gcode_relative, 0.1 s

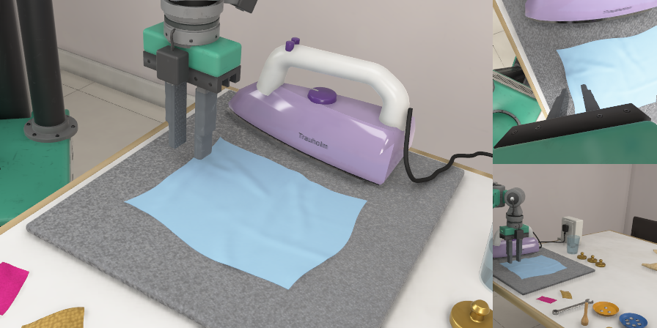R 238 346 62, 0 0 -100, 75 67 0, 30. Camera 885 234 471, -80 23 -56, 24 97 7

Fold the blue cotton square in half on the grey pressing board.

G91 G1 X-0.4 Y-0.1 Z-5.5
